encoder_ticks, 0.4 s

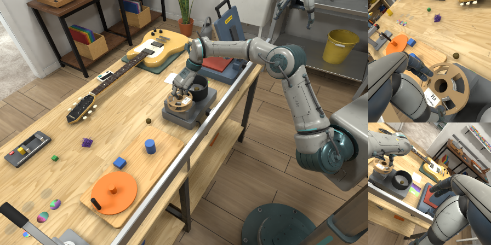R joints 149 28 86 85 81 108 -171, 433 0 1378, 0 0 -100, 94 33 0, 93, tips 15 -10 122, 24 103 119, 6 105 123, -8 32 79, -18 32 70. L joints 135 -8 -20 69 12 -72 114, 645 329 1069, 14 -16 -98, 7 -98 17, 60, tips 15 -10 122, 23 -85 123, 6 -85 123, -9 -31 78, -18 -32 70. Torso joints 825. Camera -66 728 1782, 58 -32 -75, -53 -85 -4
3738,2362,3029,3016,2973,3277,98,93,15,-10,122,24,103,119,6,105,123,-8,32,79,-18,32,70,3582,1952,1824,2829,2184,1226,3341,60,15,-10,122,23,-85,123,6,-85,123,-9,-31,78,-18,-32,70,825

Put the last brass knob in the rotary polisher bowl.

3739,2361,3029,3014,2974,3278,99,93,15,-10,122,24,103,119,5,105,123,-9,31,79,-18,33,70,3529,1876,1820,2782,2113,1167,3419,60,15,-10,122,23,-85,123,6,-85,123,-9,-31,77,-18,-32,71,824
